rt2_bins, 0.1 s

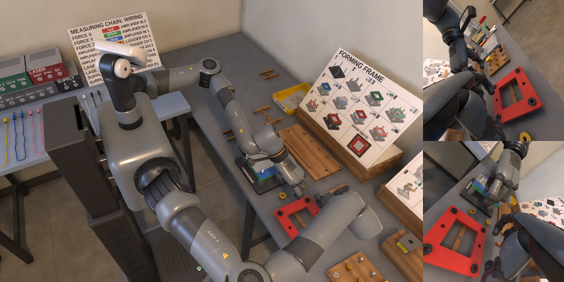R 550 -356 125, 19 4 -98, 19 98 8, 32, tips 17 14 109, 27 80 111, 6 44 75, -13 40 66. L 495 -221 128, 21 -1 -98, -27 96 -7, 32, tips 17 -13 110, 27 -80 111, 6 -44 75, -13 -40 67. Base. Camera 37 -649 1014, 25 63 -74, 92 -40 -3

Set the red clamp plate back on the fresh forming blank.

0 128 125 113 128 127 130 170 128 128 128 128 128 128 128 128 128 128 128 128 128 125 114 128 127 127 169 128 128 128 128 128 128 128 128 128 128 128 128 128 128 128
